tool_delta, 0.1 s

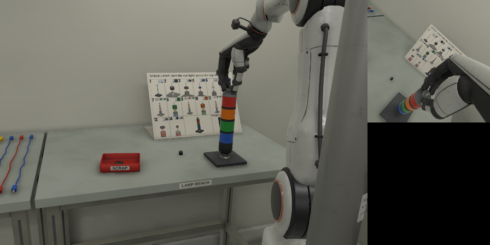R 168 187 1106, -1 100 -1, -47 0 88, 16, tips 20 48 176, 34 85 178, 9 86 177, -14 58 83, -30 58 75. Camera 461, 1 28 96, 100 -4 0

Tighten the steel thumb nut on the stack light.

R501500499499499530485t504512497i499494498m500496499r499501497l500501498
